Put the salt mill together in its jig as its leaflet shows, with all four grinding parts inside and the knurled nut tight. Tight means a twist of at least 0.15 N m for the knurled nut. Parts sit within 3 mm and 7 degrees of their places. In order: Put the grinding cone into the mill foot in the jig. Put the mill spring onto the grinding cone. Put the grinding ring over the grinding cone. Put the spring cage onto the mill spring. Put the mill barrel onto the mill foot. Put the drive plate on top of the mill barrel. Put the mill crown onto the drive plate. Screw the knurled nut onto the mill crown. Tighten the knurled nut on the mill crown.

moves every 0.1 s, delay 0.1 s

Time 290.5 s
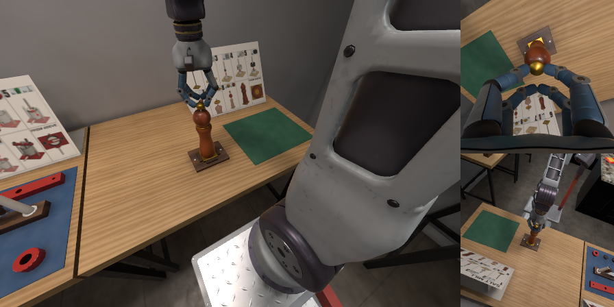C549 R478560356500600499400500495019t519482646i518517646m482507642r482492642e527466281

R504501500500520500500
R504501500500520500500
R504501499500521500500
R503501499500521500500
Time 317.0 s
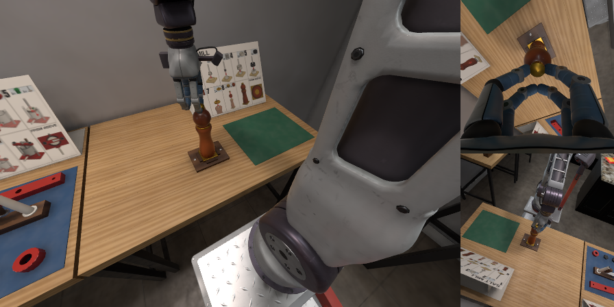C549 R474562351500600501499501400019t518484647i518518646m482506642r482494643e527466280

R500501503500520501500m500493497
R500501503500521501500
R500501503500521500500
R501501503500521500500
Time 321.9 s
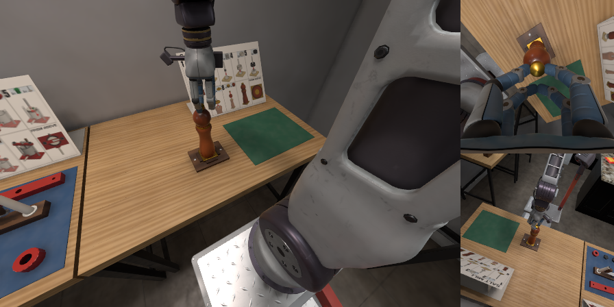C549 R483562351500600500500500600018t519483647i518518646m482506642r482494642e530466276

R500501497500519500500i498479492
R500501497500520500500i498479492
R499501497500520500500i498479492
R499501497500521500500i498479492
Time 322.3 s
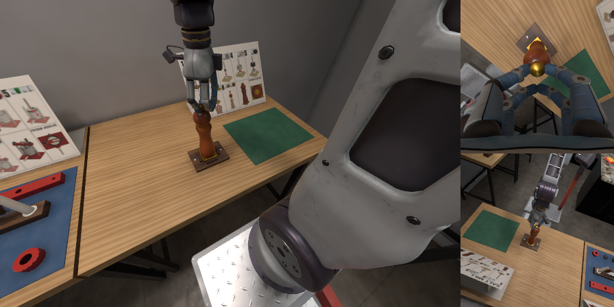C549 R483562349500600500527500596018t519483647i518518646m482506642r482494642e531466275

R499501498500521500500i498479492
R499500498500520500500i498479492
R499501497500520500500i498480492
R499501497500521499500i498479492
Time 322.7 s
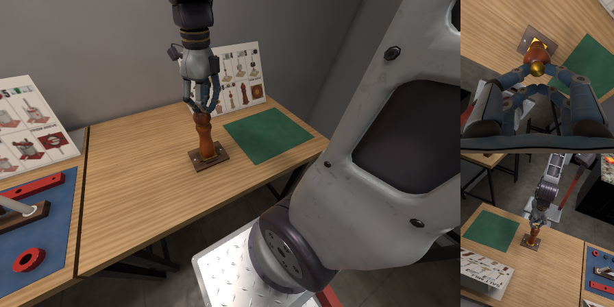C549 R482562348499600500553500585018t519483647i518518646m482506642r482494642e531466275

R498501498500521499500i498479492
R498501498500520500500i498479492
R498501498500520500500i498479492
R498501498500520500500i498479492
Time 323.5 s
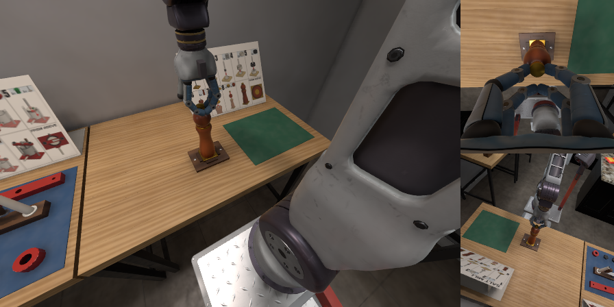C549 R480562346500600500591500542018t519483647i518518646m482506642r482494642e531466274

R498501499500520500500i498479492
R497501499500520500500i497479492
R497501499500521500500i497479492
R497501500500521500500i497479492
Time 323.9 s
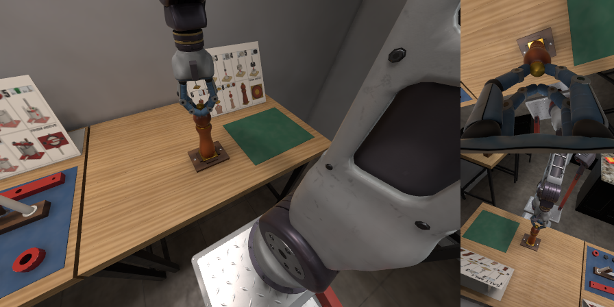C549 R479562346500600500599500515018t519483647i518518646m482506642r482494642e531466275

R497501500500520500500i497479492
R497501500499520500500i497479492
R497501500499520500500i497479492
R497501501500520500500i497479492
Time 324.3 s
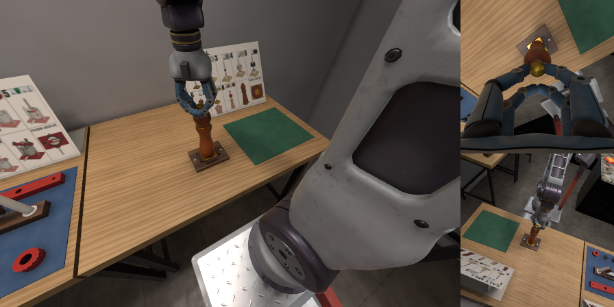C549 R478562346500600500600500490018t519483647i518518646m482506642r482494642e531466275

R497501501500520500500i497479492
R497501501500520500500i497479492
R498501501500518500500i497479492
R498501501500515500500i497479492
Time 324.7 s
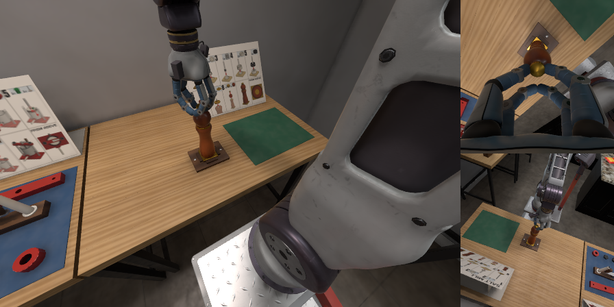C549 R476562346500600501593500463018t519483647i518518646m482506642r482494642e530466276

R499500501499511500500i497479492
R499501500499508500500i497479492
R500501500i497479492
R500501500500502500500i497479492
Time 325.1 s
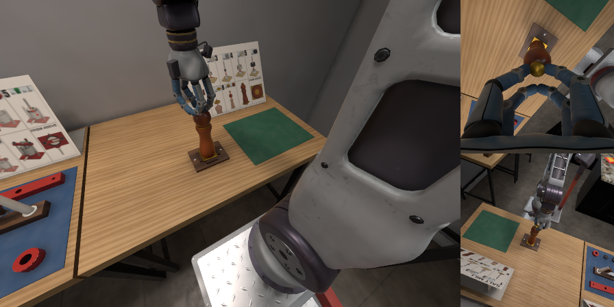C549 R476562347500600500587500450018t519483647i518518646m482506642r482494642e530466276

Ri497479492
Ri497480492
Ri497480492
Rt500508497i498489496m500496498r500504498
Rt500499500i500499500m500499500r500501500
Ri500501500m500501500r500499500
hold
Rt500500499i500501500m500501500r500499500
Rt500499500i500501500m500501500r500499500
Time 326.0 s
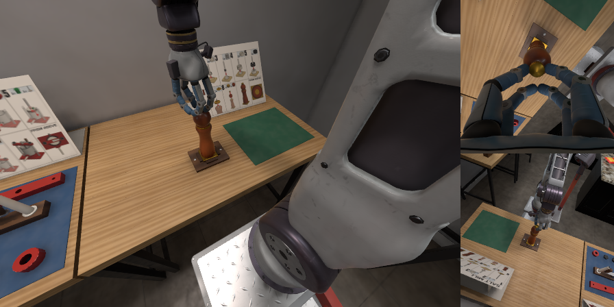C549 R476562347500600500586500450023t519481647i518520647m482508643r482492643e530466276

Rt500496500i500505500m500505501r500495501
Rt500491500i500508500m500513502r500487502
Ri500508500m500516503r500484503
Ri500505500m500514502r500486502
Rt500499500i500501500
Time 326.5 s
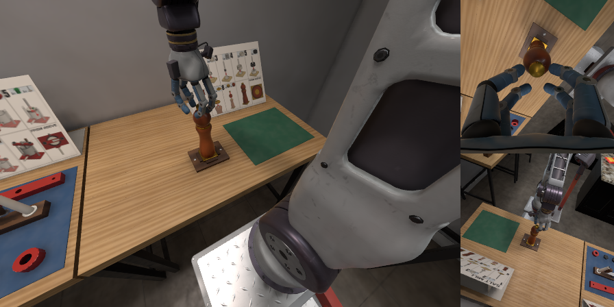C549 R476562347500600500586500450040t519472647i518528647m482523646r482477646e530466276

Rr500495501
R500500500500497500500m500502501
R501500499500492500500
R502500499500485500500
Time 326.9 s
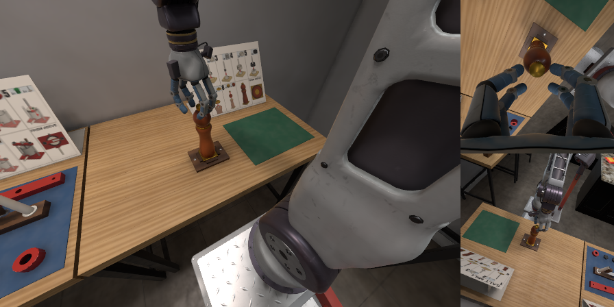C549 R476562347500600500589500454040t519472647i518528647m482527647r482473647e530466276

R503500499500479500500
R504500499500472500500
R506500499500465500500
R507500500500461500500
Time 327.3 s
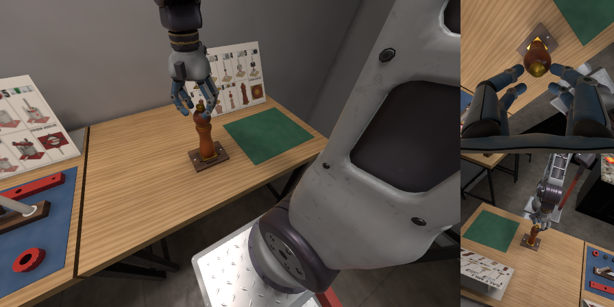C549 R478562346500600500599500489040t519472647i518528647m482527647r482473647e530466275

R507500501500460500500
R506500501500459500500
R506500502500459500500
R506500503500459500500
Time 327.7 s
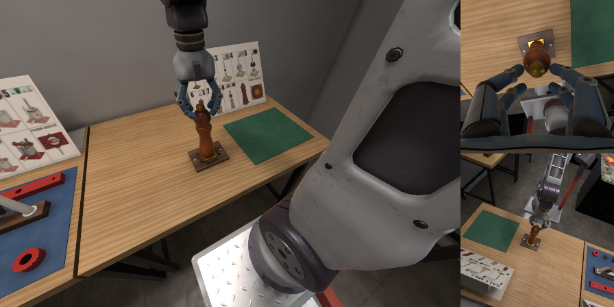C549 R480562347500600500590500544040t519472647i518528647m482527647r482473647e531466275

R505500504500459500500
R504500504500459500500
R504500505500459500500
R503500506500460500500
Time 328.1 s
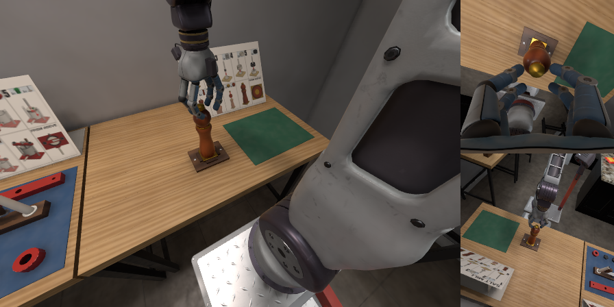C549 R482562348500600500551500586040t519472647i518528647m482527647r482473647e531466275

R502500506500460500500
R501500506500459500500
R501500507500459500500
R499500507500459500500
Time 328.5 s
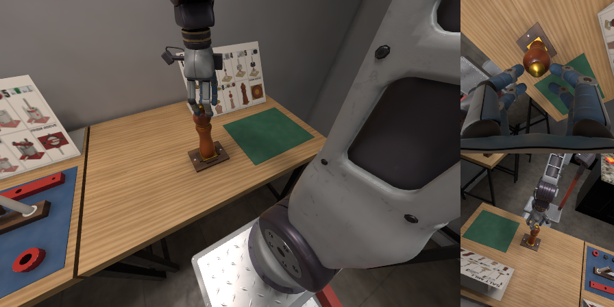C549 R483562351500600500497500600040t519472647i518528647m482527647r482473647e530466277

R498500507500459500500
R498500506501459500500
R497500506501460500500
R496500505500460500500
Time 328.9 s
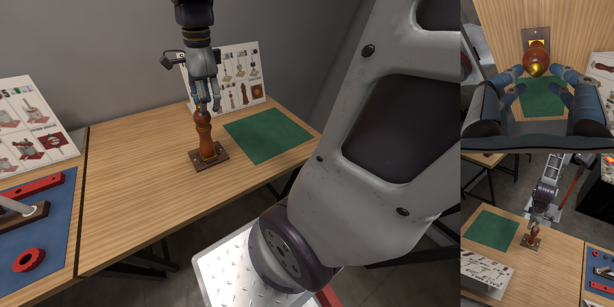C549 R482562353500600500444500583040t519472647i518528647m482527647r482473647e529466278

R495500505500459500500
R495500504500459500500
R494500503500459500500
R494500502500459500500
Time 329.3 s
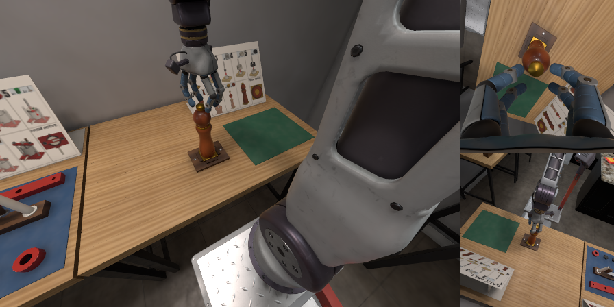C549 R480562355500600500411500546040t519472647i518528647m482527647r482473647e528466280

R494500501500459500500
R493500500500460500500
R493500500500460500500
R494500498500459500500
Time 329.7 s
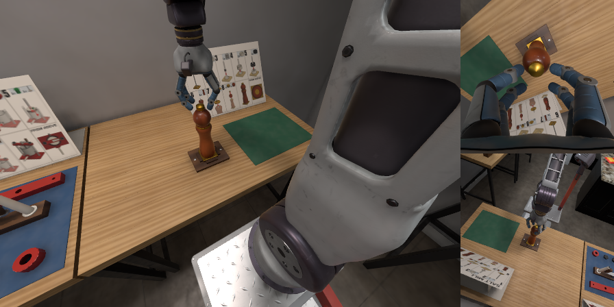C549 R477562355500600500401500484040t519472647i518528647m482527647r482473647e527466282

R494500497500459500500
R494500496500459500500
R495500497500460500500
R496500496500460500500
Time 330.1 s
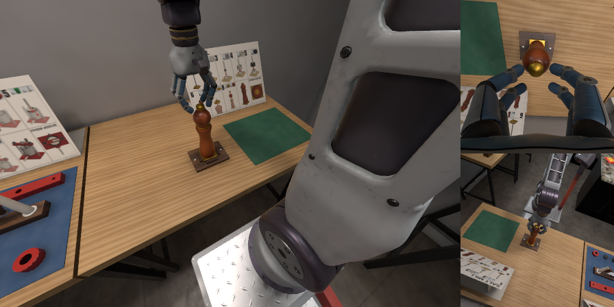C549 R475562354500600500422500438040t519472647i518528647m482527647r482473647e526466282

R496500495500459500500
R497500494500459500500
R498501494500459500500
R499500494500462500500
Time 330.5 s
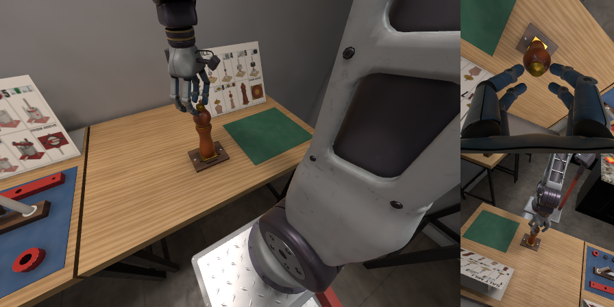C549 R474562352500600500474500403040t519472647i518528647m482527647r482473647e526466281

R499500494500467500500
R500499496500474500500
R500500497500481500500
R500500498500488500500
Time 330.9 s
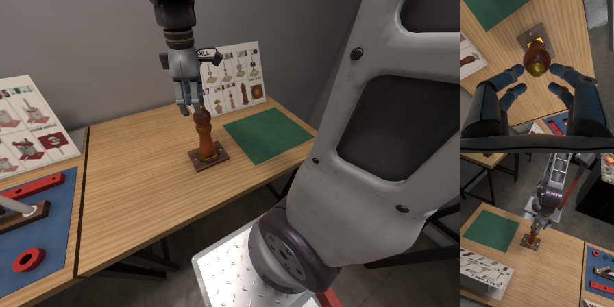C549 R473562350500600500512500401040t519472647i518528647m482527647r482473647e527466280

hold
hold
hold
Rt500504500i500496500m500496500r500504500
Rt500507500i500492500m500492500r500507500
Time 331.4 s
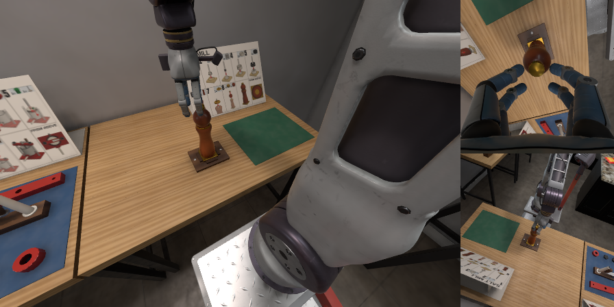C549 R473562350500600500517500401038t519473647i518527647m482527647r482473647e527466279

Rt500510500i500490500m500490500r500510500
Rt500505500i500494500m500494500r500505500
Rt500505500i500494500m500494500r500505500
Rt500503499i500496499m500496499r500504499
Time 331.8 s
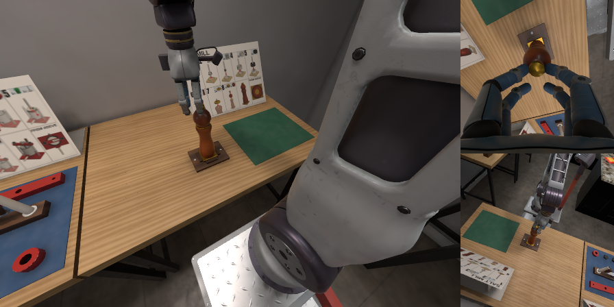C549 R473562350500600500517500401023t519480647i518519647m482518647r482481647e527466279

Rt500508497i500490496m500491496r500509496
Rt500511496i500485494m500487495r500513495
Rt500511496i500485494m500490496
Rt500512496i500484494m500493497r500508498
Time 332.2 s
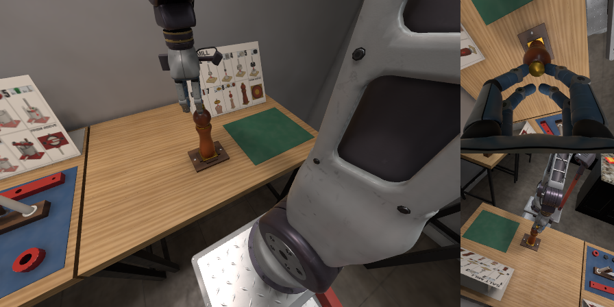C549 R473562350500600500517500401020t519482647i518518647m482507643r482492643e527466279

Ri500483494
Rm500495498r500505498
hold
Rt500513495i500482493m500494497r500505497
R500500501500503500500
R500501501500506500500i500481493r500506497
R500501502500509500500i500481492m500493497
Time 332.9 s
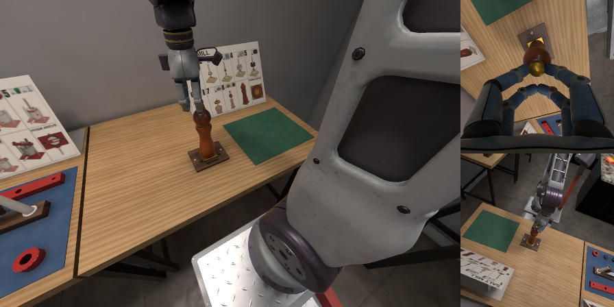C549 R473562350500600500515500401020t518482647i518518647m482506642r482494642e527466280

R500501502500512500500t500514495
R500502503500516500500i500480492r500507497
R501501503500519500500t500515494i500479491m500492496r500508496
R501501503500520500500
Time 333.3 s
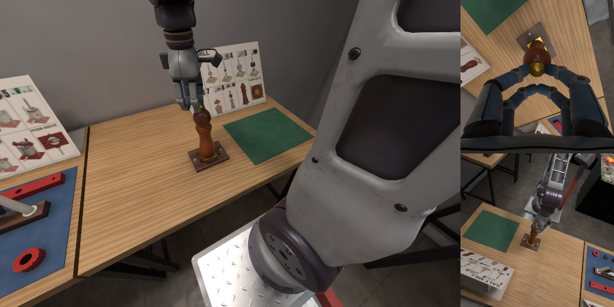C549 R473562351500600500493500400019t518482647i518518646m482506642r482494642e527466280

R501501503500520500500
R501501503500520500500
R501501503500521500500
R501501503500521500500
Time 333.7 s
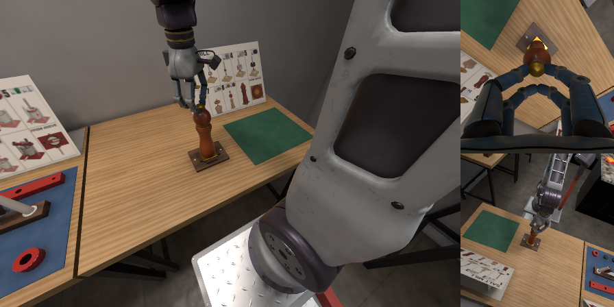C549 R474562352500600500465500406019t518482647i518518646m482506642r482494642e526466281

R502501503500521500500
R502501503500520500500
R502501502500520500500
R502501502500520500500
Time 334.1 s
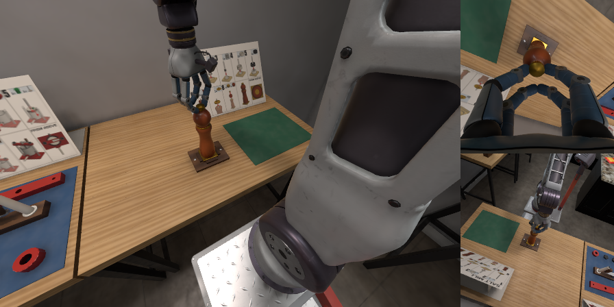C549 R474563353500600500440500420019t518482647i518518646m482506642r482494642e526467282

R502501502500520501500
R502501502500520501500
R503501502500521500500
R503501502500521500500
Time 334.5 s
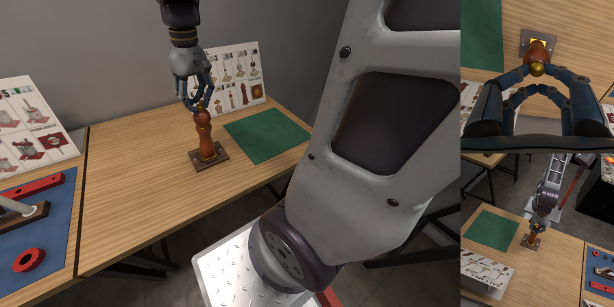C549 R475562354500600500422500437019t518482647i518518646m482506642r482494642e526467282

R503501501500520500500
R503501501500520500500
R503501501500520500500
R503501501500521500500
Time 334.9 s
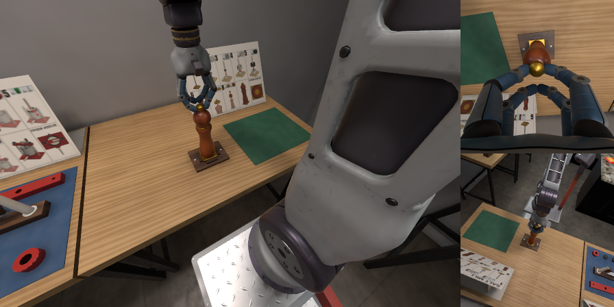C549 R476563355500600500406500465019t518482647i518518646m482506642r482494642e526467282

R503501500500521500500
R503501500500520500500
R503501500500520500500
R503501500500520500500
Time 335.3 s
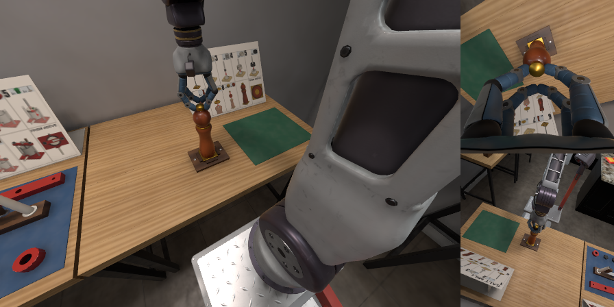C549 R478563355500600500400500493019t518482647i518518646m482506642r482494642e527466282

R503501500500520500500
R503501499500520501500i499480492r500508497
R503501499500521501500
R503501499500521500500
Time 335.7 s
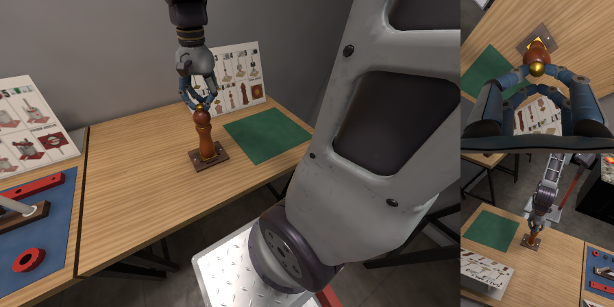C549 R479563355500600500402500521019t518482647i518518646m482506642r482494643e527466281

R503501499500520500500
R503501498500520500500
R502501498500520500500i499480492
R502501498500520500500i499480492
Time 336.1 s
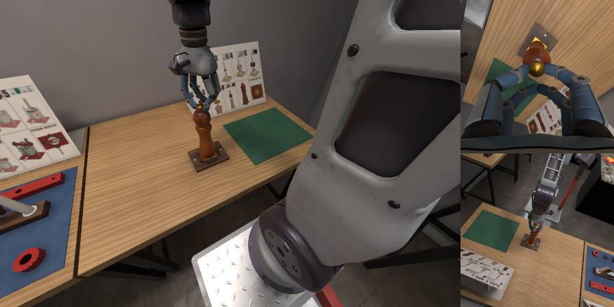C549 R480563355500600499412500548019t518482647i518518646m482506642r482494643e528466281

R502500498501520500500i499480492
R503501498501521500500i499480492
R502501498500521500500i499480492
R502501498500520500500i499480492
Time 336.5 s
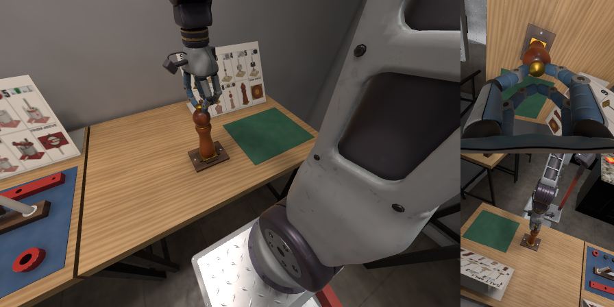C549 R481563354500600500429500571019t518482647i518518646m482506642r482494643e529466279

R501501497500520500500i498480492
R501501497500520500500i498480492
R501501497500521500500i498480492
R501500497500520500500i498480492
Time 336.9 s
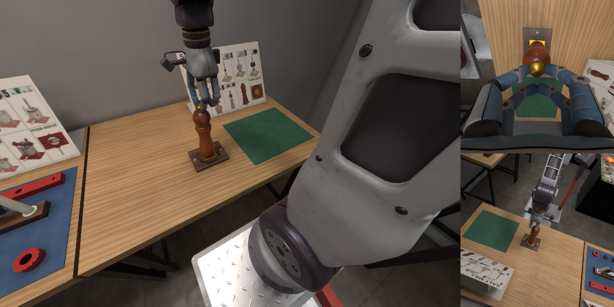C549 R482563353500600500452500588019t518482647i518518646m482506642r482494643e529466278

R501501497500520500500i498480492
R501501497500520500500i498480492
R501501497500521500500i498480492
R500501497500521500500i498480492
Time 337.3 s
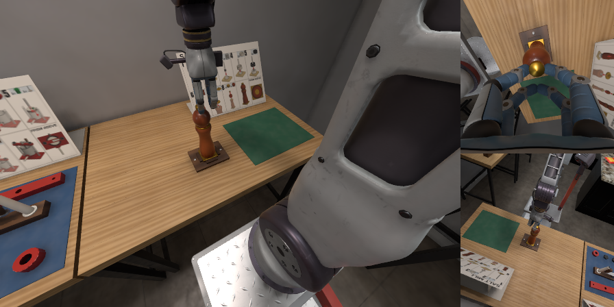C549 R483563352499600500478500598019t518482647i518518646m482506642r482494643e530466277

R500500497500519499500i498480492
R500500499500512499500i498480492
Ri498480492
Ri498480492
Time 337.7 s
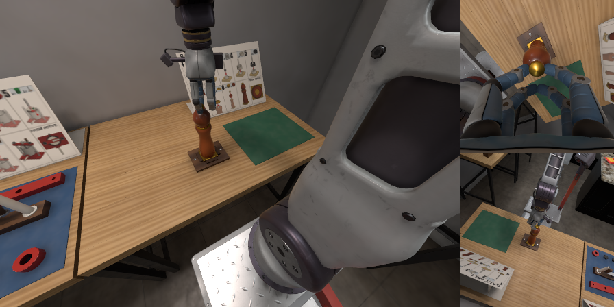C549 R483563351500600500496500600019t518482647i518518646m482506642r482494643e530466277

Ri498480492
Ri498480492
R499501499500504500500i498480492
R499501498500512500500i498480492
R499501497500518500500i498480492
R499501497500521500500i498480492
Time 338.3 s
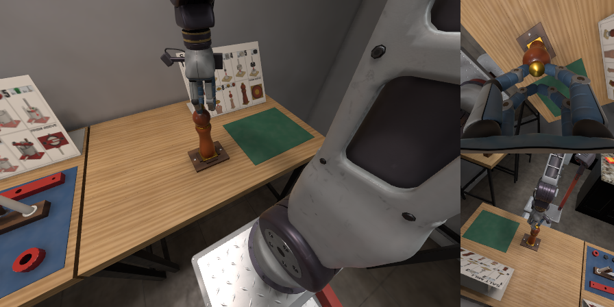C549 R483563351500600500503500600019t518482647i518518646m482506642r482494643e530466277

R499501497500521500500i498480492
R499501497500520500500i498480492
R499501497500520500500i498480492
R499501497500521500500i498480492
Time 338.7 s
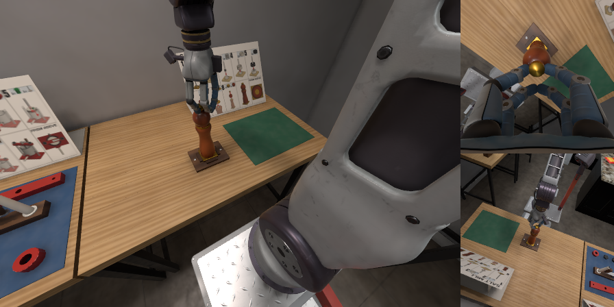C549 R482563349500600500531500595019t518482647i518518646m482506642r482494643e531466276

R498501497500521500500i497480492
R498501497500521500500i497480492
R498501497500520500500i497480492
R498501497500520500500i497480492
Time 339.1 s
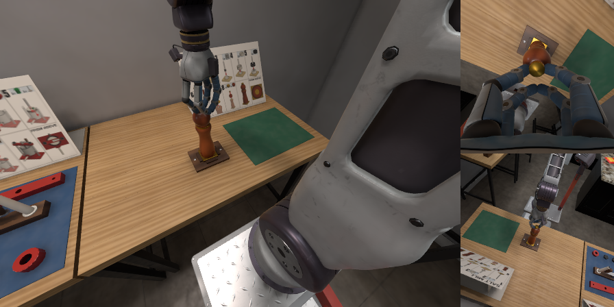C549 R482563348500600500559500581019t518482647i518518646m482506642r482494643e531466275

R497501497500521500500i497480492
R497501498500521500500i497480492
R497501498500521499500i497480492
R497501498500520499500i497480492
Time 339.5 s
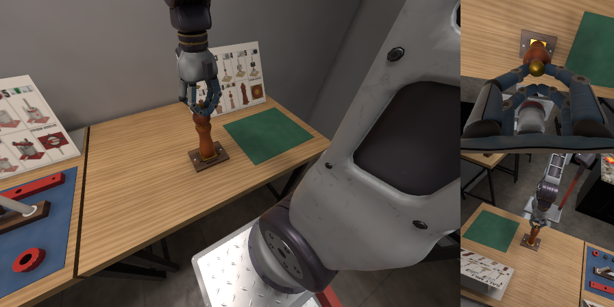C549 R481563347499600500580500561019t518482646i518518646m482506642r482494643e531466274

R497501498500520500500i497480492
R497501499500520500500i497480492
R497501499500521500500i497480492
R497501499500521500500i497480492
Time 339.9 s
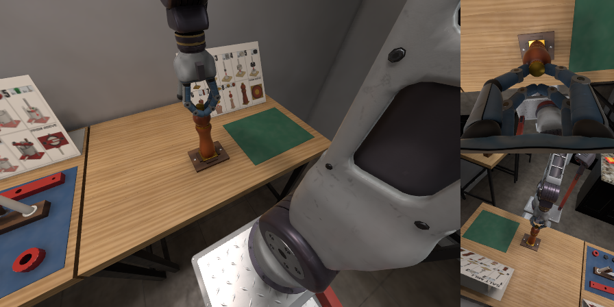C549 R480563346500600500592500539019t518483646i518518646m482506642r482494643e531466274

R497501499500521500500i497480492
R497501500499520500500t501515494i497480492
R497501500499520500500i497480492
R497501500500520500500i497480492
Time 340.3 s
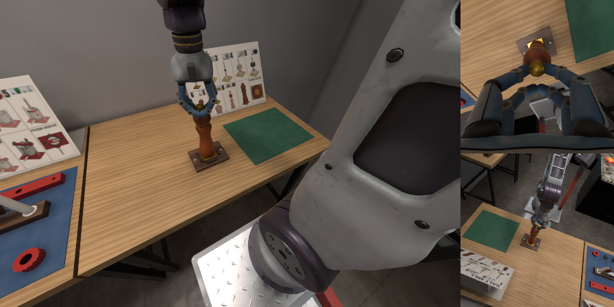C549 R479563346500600500599500512019t518483646i518518646m482506642r482494643e531466275

R497501500500521500500i497480492
R497501501500521500500i497480492
R497501502500520500500i497480492
R497501502500520500500i497480492
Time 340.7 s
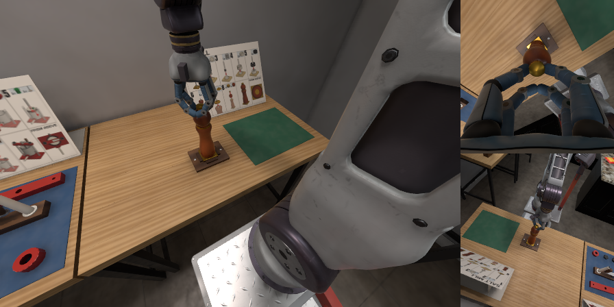C549 R477563346500600500599500483019t519483646i518518646m482506642r482494643e530466275

R497501502500519500500i497480492
R498501501500517500500i497480492
R498501501500513500500i497480492
R499501501500510500500i497480492
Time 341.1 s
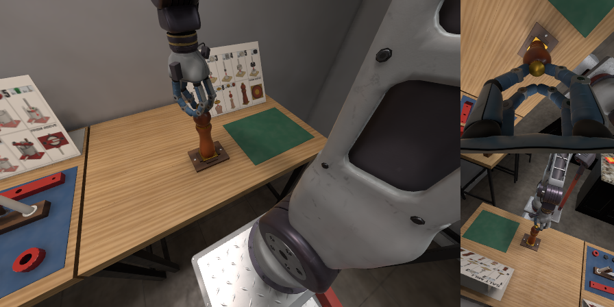C549 R476563346500600500590500456019t519483646i518518646m482506642r482494643e530466276

R499501501500506500500i497480492
Ri497480492
Ri497480492
Ri497480492
